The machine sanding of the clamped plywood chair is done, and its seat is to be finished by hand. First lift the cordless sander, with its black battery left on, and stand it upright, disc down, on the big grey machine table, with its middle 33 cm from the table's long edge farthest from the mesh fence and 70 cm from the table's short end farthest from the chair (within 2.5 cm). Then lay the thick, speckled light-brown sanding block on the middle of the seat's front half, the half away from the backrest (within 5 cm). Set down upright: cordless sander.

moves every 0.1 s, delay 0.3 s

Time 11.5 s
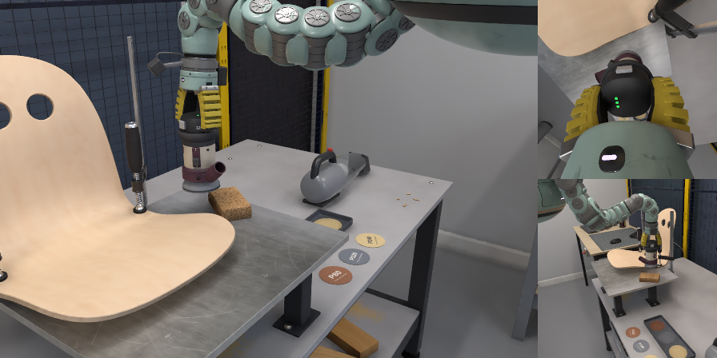C522 R468563489495600492433503574056e498517465

R517499541501500501500
R517499541
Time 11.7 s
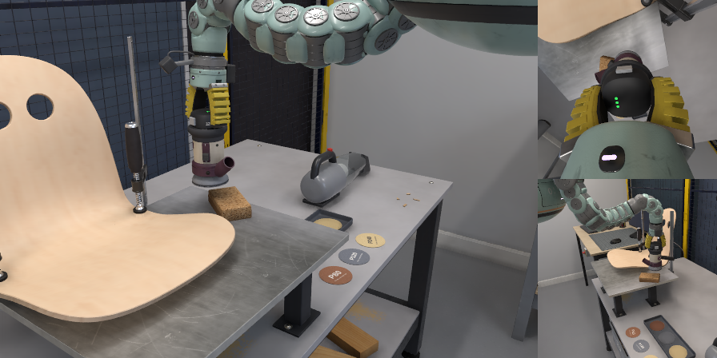C522 R471564497495600492433502574056e499517471

R517499542
R516498542501500501500e518494538
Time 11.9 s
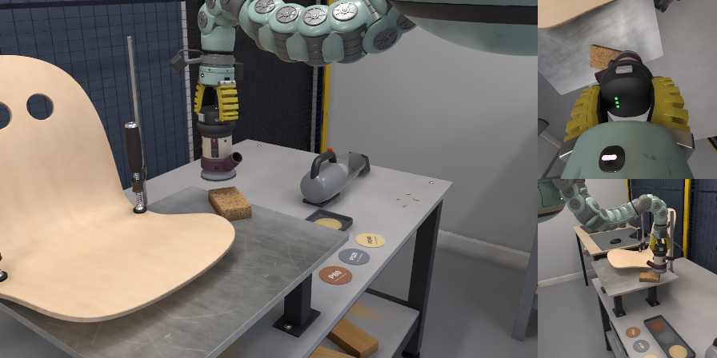C522 R475564505494600493433502574056e501517478

R516498542e521492539
R516499539e524490539
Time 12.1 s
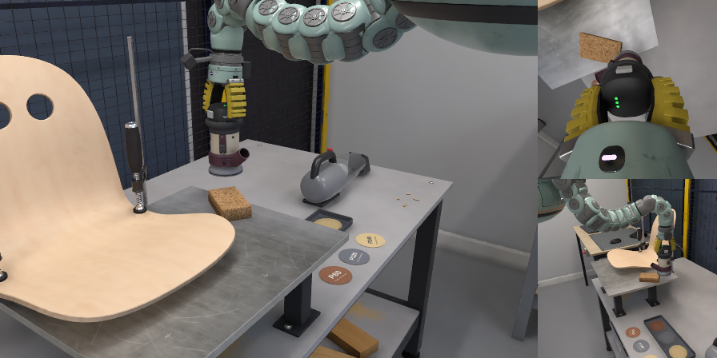C522 R479565516495600493433502574056e504518486

R515502538501500501500e524491539
R513506532e522492535
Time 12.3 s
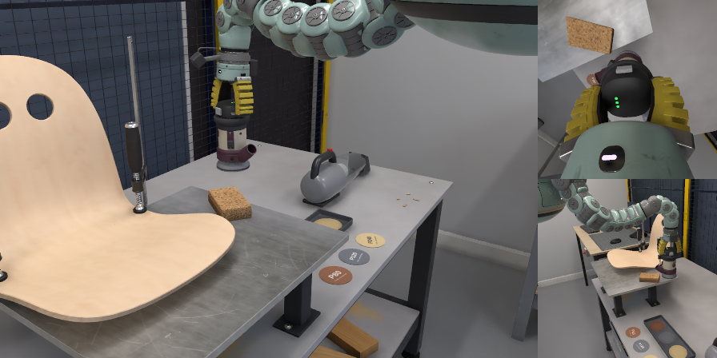C522 R483565524494600493433501574056e508516494

R510513525e517496528
R507516519e511499521
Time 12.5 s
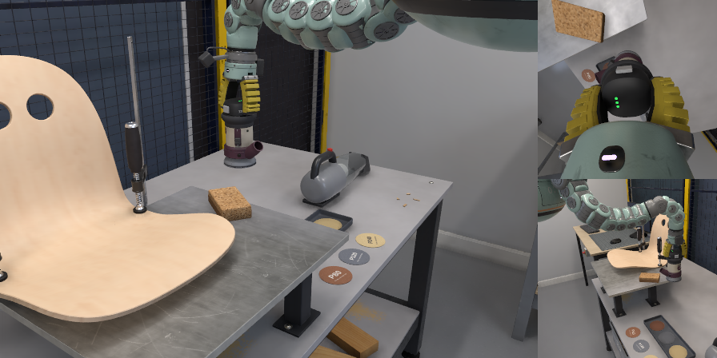C522 R486566532494600494433501574056e513515502

R504518511e506503513
R501516507e502504508
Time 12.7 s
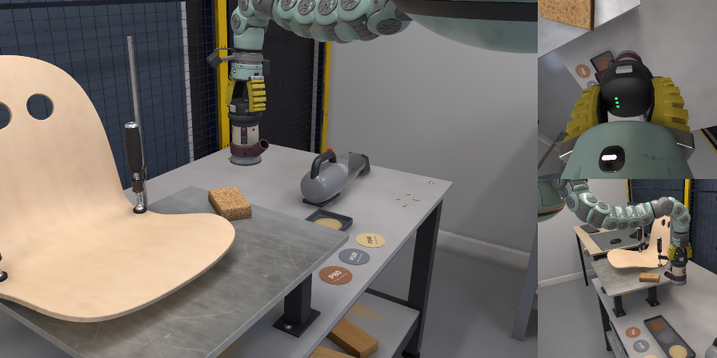C522 R489570537494600494433500574056e517514508

R500515503e501502506
R498511501
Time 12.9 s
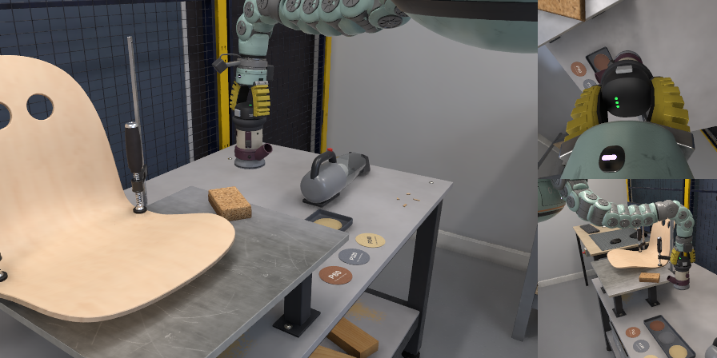C522 R490573539494600494433500574056e519514512

R499506501
R498503501
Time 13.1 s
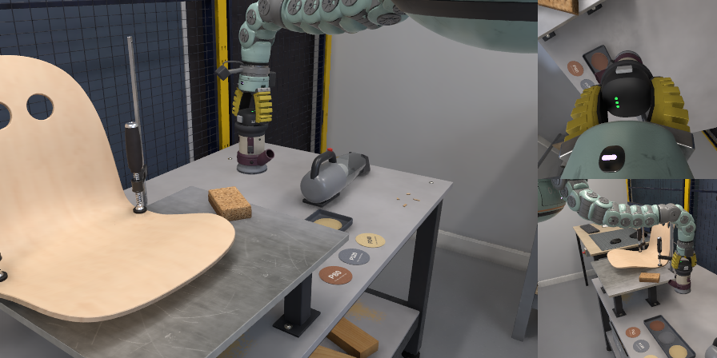C522 R490577540493600494433500574056e519515513

hold
hold
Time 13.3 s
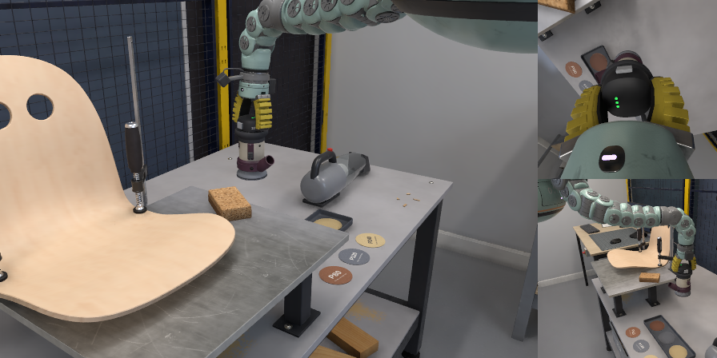C522 R490580541493600494433500574056e519516514

hold
hold
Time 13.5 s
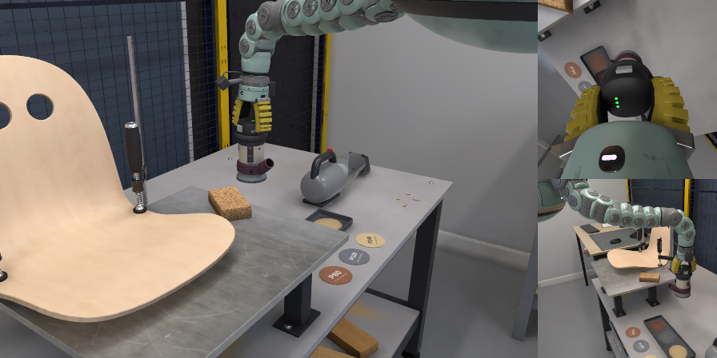C522 R490581541493600494433500574056e519516514

hold
R499496502
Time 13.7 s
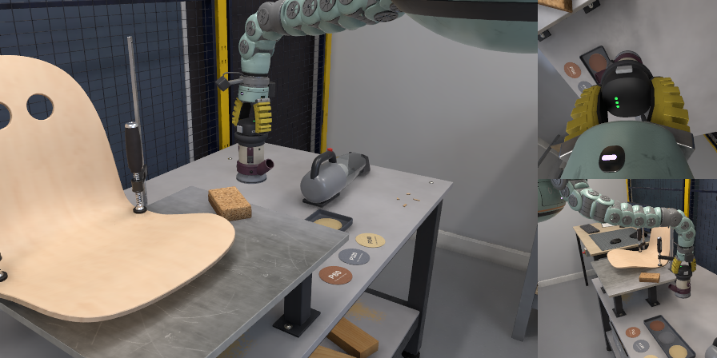C522 R490581541493600494433500574056e519516514

hold
R499496502
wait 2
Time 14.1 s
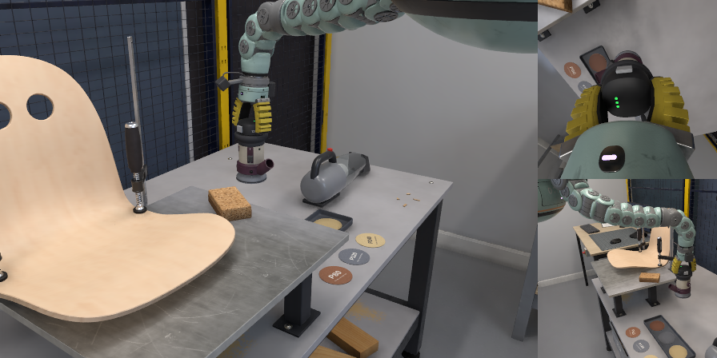C522 R490581541493600495433500574056e518516514

hold
R500499501
R500504501e501506500
R499511501e501514500
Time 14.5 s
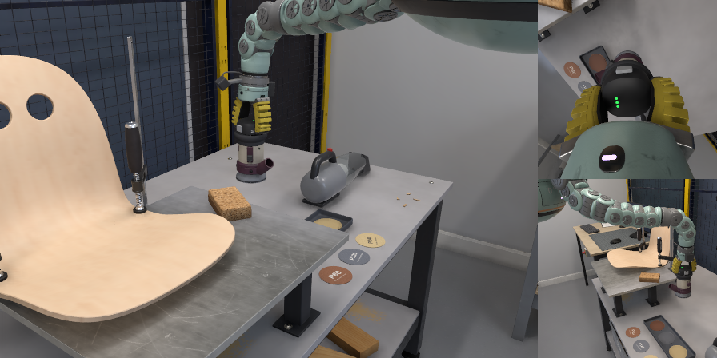C522 R490581541493600494433500574056e518516514

R499518501e501521500
R499523501e500525500
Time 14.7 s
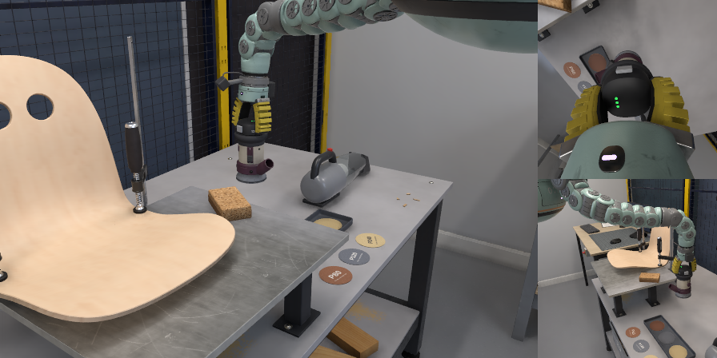C522 R490583541493600495433499574056e519516514

R499528501e499526501
R499528501e499526501
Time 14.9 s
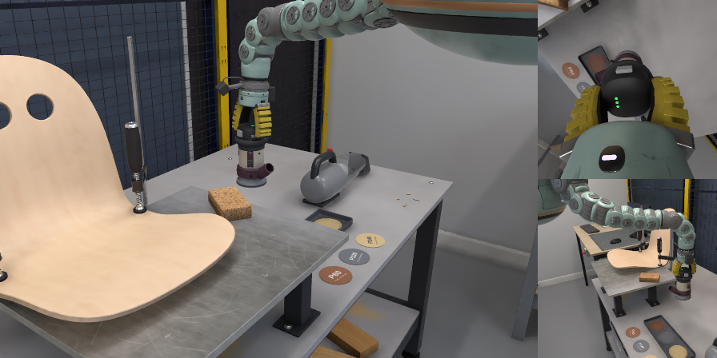C522 R490587541493600495433499574056e519521514

R500524502e500524500
R499519502e501522500
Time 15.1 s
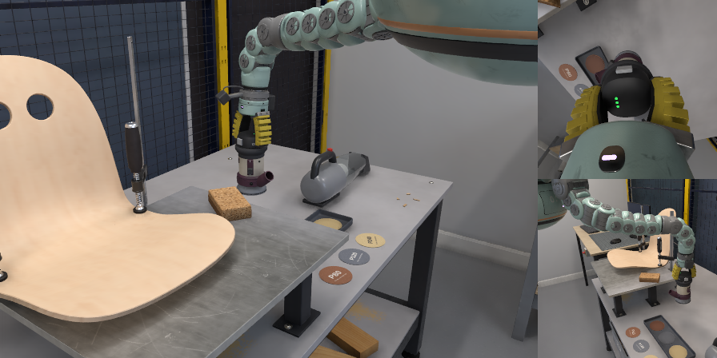C522 R490592541493600494433500574056e518526514

R499520501e501522500
R499521501e501523500
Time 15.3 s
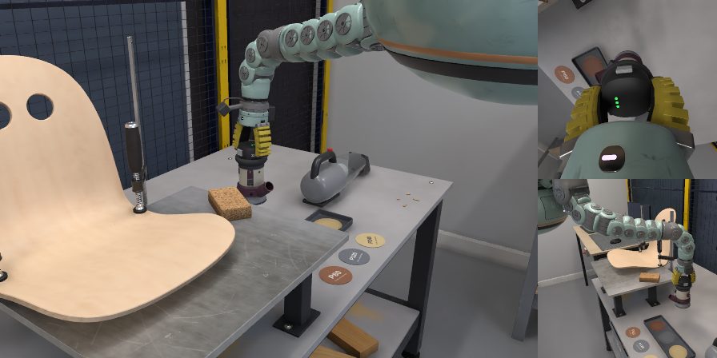C522 R490599541493600494433500574056e518532514

R500521501e501524499
R499521501e500524500
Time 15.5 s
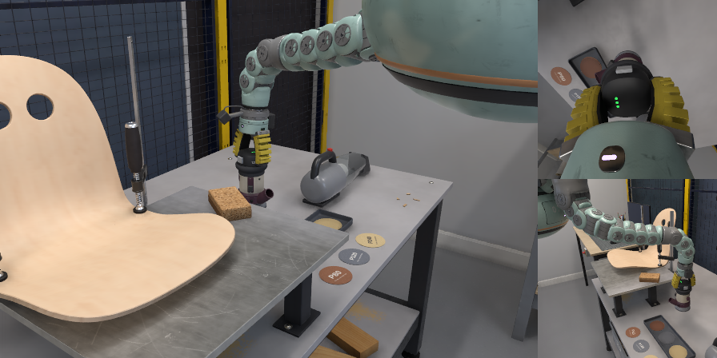C522 R490603541493600495433499574056e518536514

R499521502e501523500
R499519502e501523499
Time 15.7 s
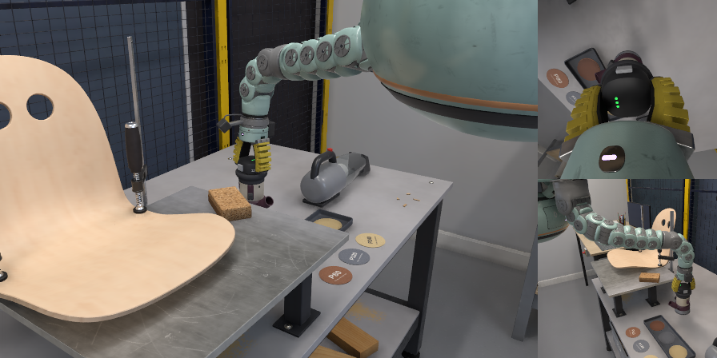C522 R490608541493600494433500574056e518541514

R499513502e502521498
R499506501
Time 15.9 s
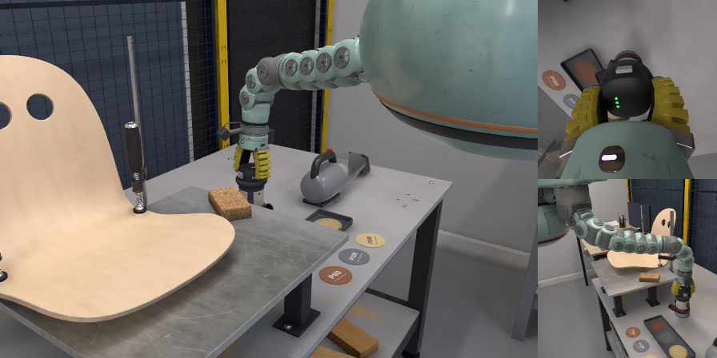C522 R490614541493600494433500574056e518546514

hold
hold
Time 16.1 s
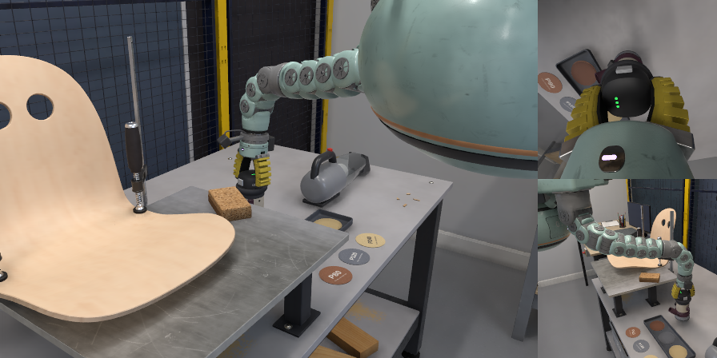C522 R490617541493600494432500574056e518551514

hold
hold
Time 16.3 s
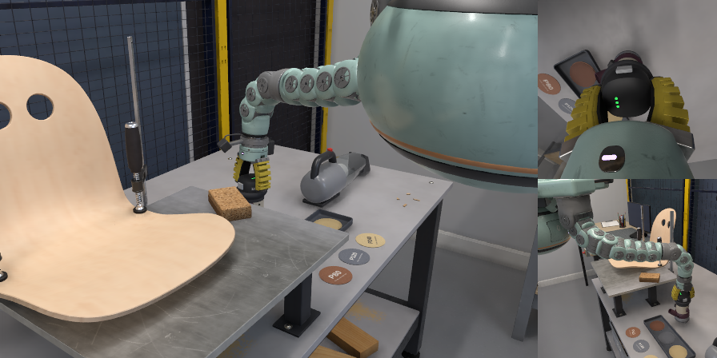C522 R490617541493600495433499574056e519552514

hold
hold
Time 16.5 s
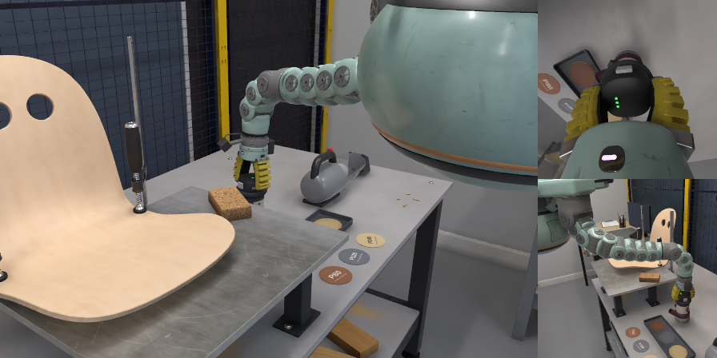C522 R490617541493600495433500574056e519552514

R500502502
R500507502500501500500
R500511501
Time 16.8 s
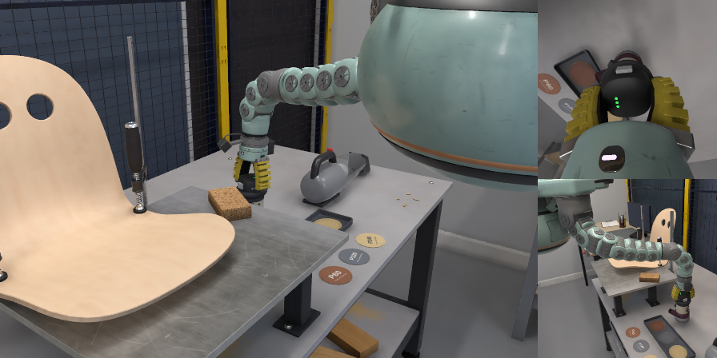C522 R490617541493600494433500574056e519552514

R499510500
R499508500
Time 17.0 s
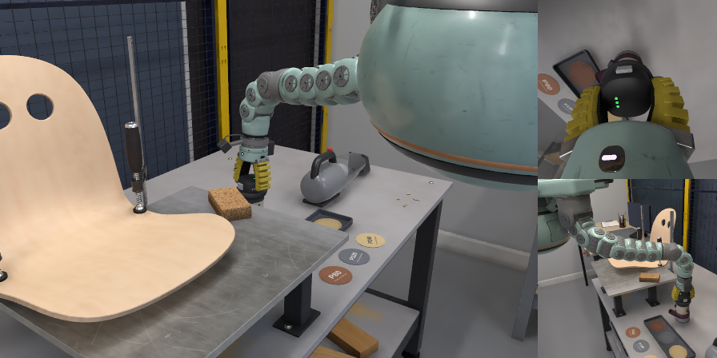C522 R490619541493600494433500574056e518553515

R499504502
hold
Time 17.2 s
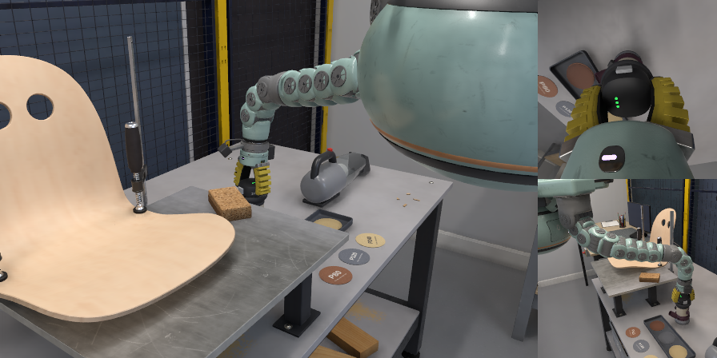C522 R490622541493600494433500574056e518554515

R500501501
hold
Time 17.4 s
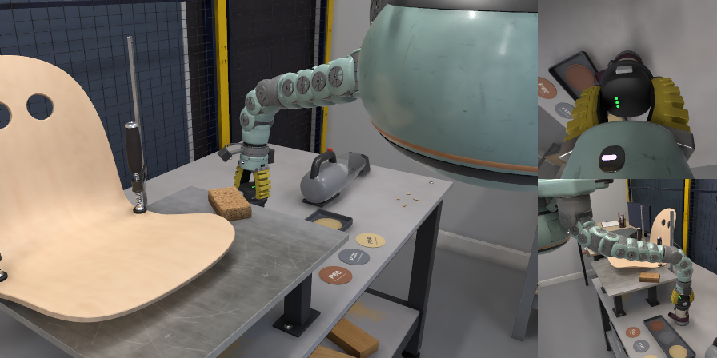C522 R490623541493600494433500574056e517554515

hold
R500502501500500501517
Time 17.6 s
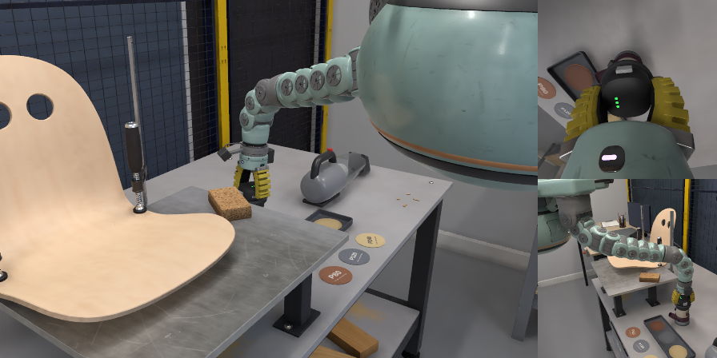C522 R490623541493600494433500574056e517554515

R500500501500500500530
hold
hold
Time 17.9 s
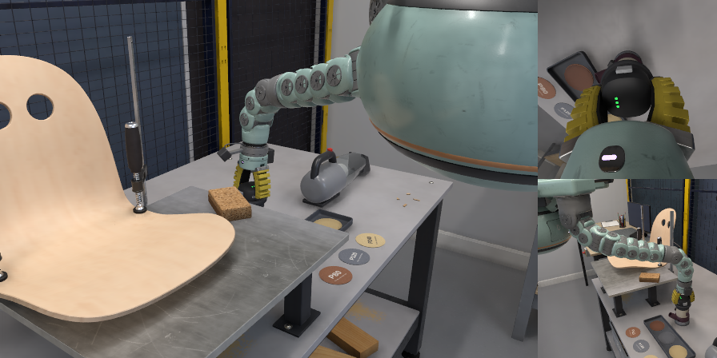C522 R490623541493600494433500574056e517554515

hold
hold
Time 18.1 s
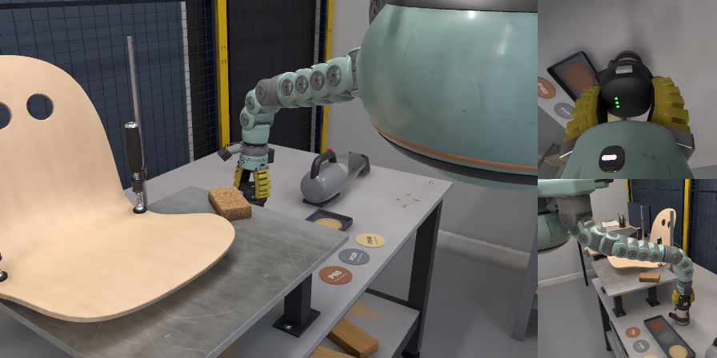C522 R489623541493600494433500574062e517553515

hold
hold
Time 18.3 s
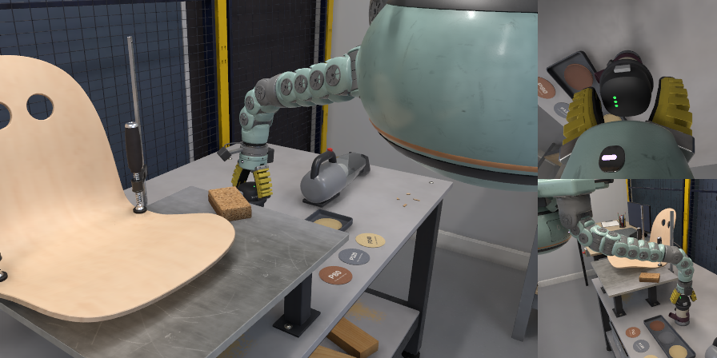C522 R489623541493600494433500574082e517553515

hold
hold
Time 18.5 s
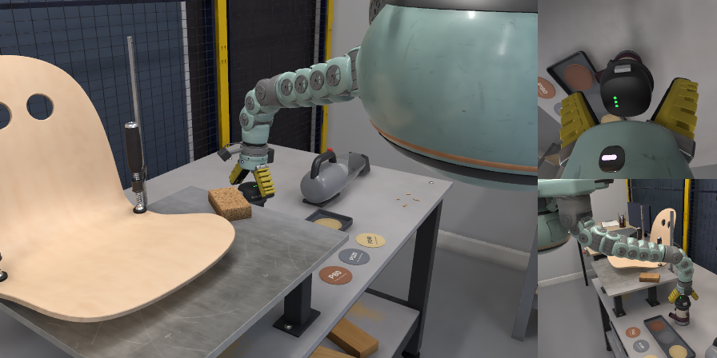C522 R489623541493600494433500574087e517553515

hold
R501500498
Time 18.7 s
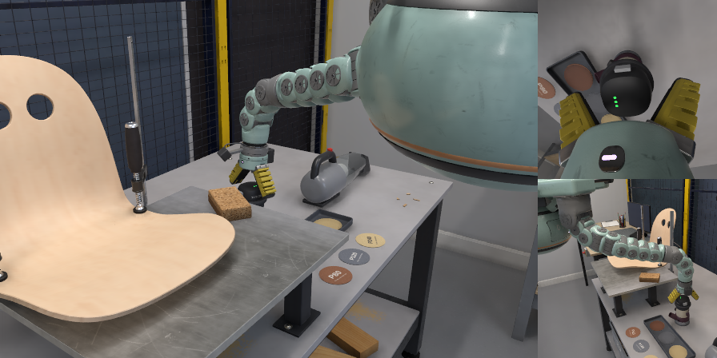C522 R490623541493600494433500574087e517553515

hold
hold
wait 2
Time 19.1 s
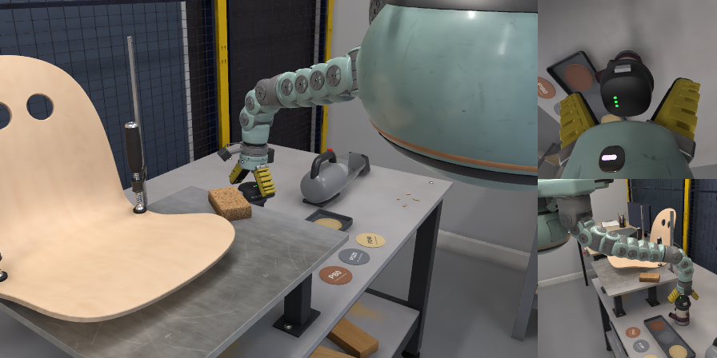C522 R490623541493600494433500574087e517554515

hold
R499498500
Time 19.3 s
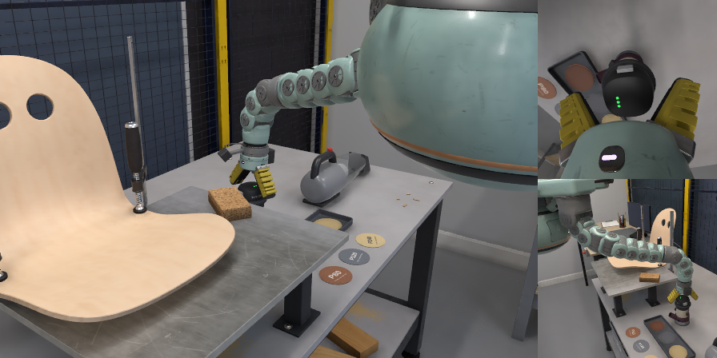C522 R490623541493600494433500574087e517554515

R499491500e500489500
R500482500e501481501
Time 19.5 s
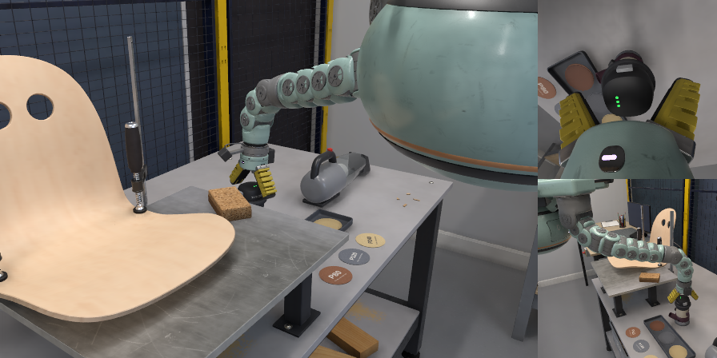C522 R490623541493600494433500574087e517554515

R501476501e503477500
R501477501e502479499
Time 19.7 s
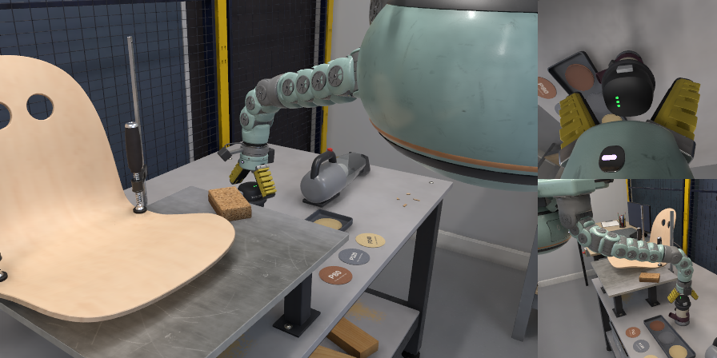C522 R489621540493600494433500574087e517553515

R500480499e500480499
R500485500e498482500
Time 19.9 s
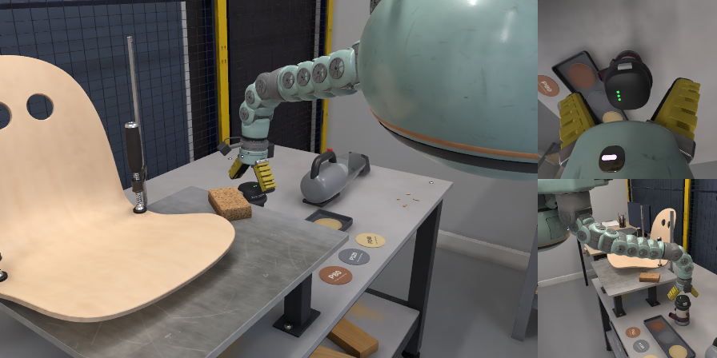C522 R490616541493600495433500574087e518548515

Re498490500
hold
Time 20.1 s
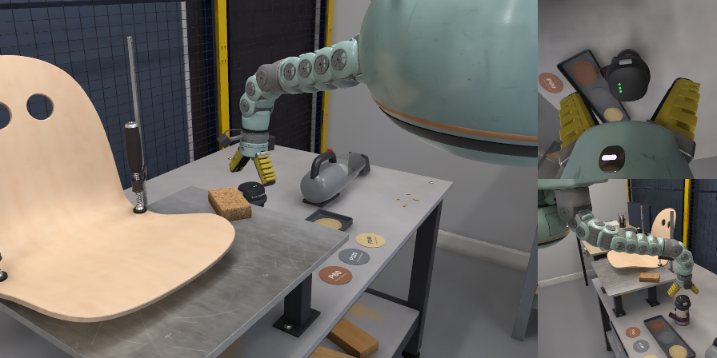C522 R490612541493600494433500574087e518544515

hold
hold
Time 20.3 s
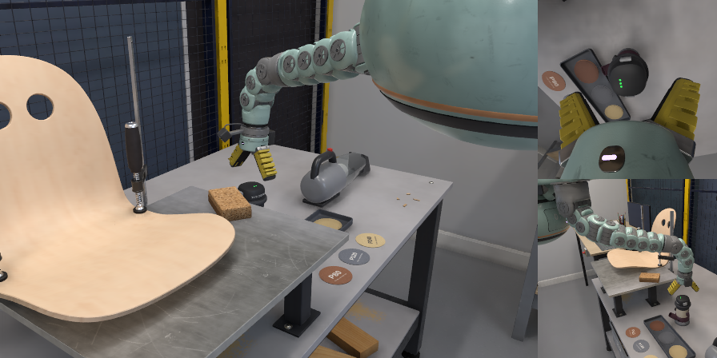C522 R490611541493600494433500574087e517541515

hold
R499490500
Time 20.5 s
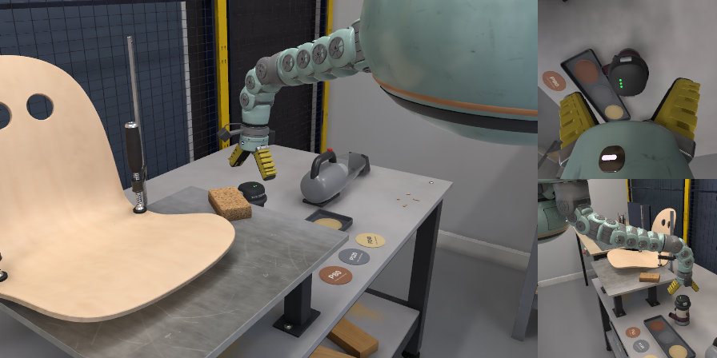C522 R490611541493600494433500574087e517541515

R499480498500498501500
R498471494501495501500
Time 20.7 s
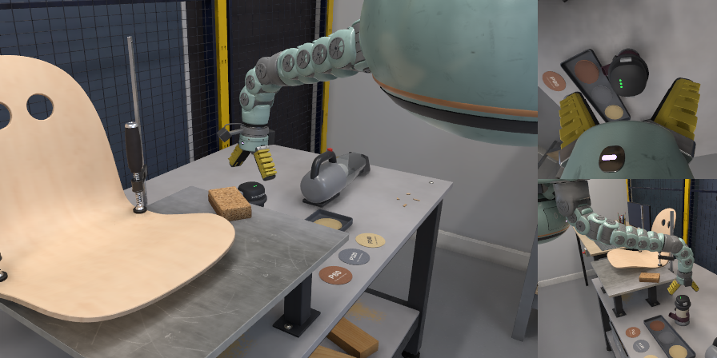C522 R490611541493600494433500574087e517541515

R498469488501492500500e507487488
R497471484501490500500e502493483
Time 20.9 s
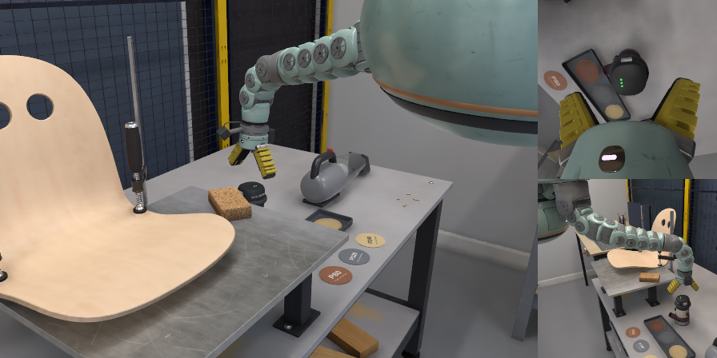C522 R489607541493600495432499574087e518540515

R498480484500490500500
R497488485500490500500
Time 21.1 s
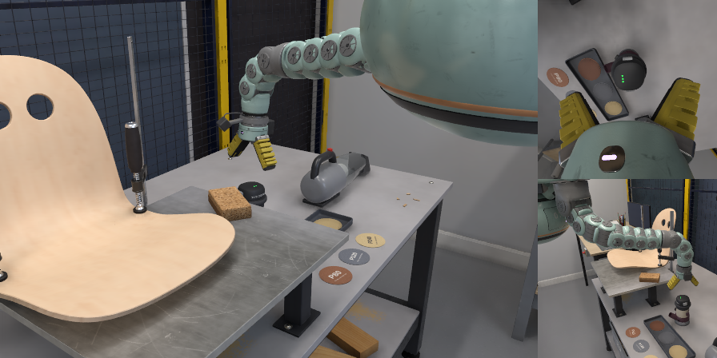C522 R489601538493600496429498570087e520537512

R496493485501489499500e495500485
R495492485502489500500e487509473
